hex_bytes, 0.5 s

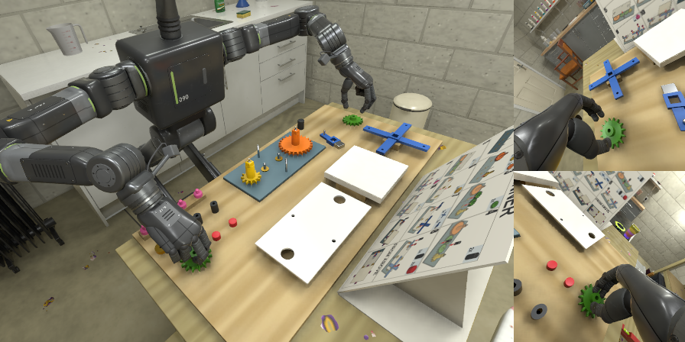R -166 480 332, 0 100 1, 85 0 -53, 13, tips 15 33 125, 24 62 125, 6 60 125, -10 41 57, -21 40 52. L 289 449 843, 0 100 0, -85 0 53, 40, tips 15 -19 125, 24 -75 126, 7 -74 126, -10 -41 66, -21 -39 60. Base. Camera 519, -5 64 77, 100 8 0

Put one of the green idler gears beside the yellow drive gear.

9ED7DF3B57FF7FB7C4FFF80181A7FA8008008008027F47F37FB8187F77F48127EE800800800800800800942800800800800800800800800800800800800800800800800800800
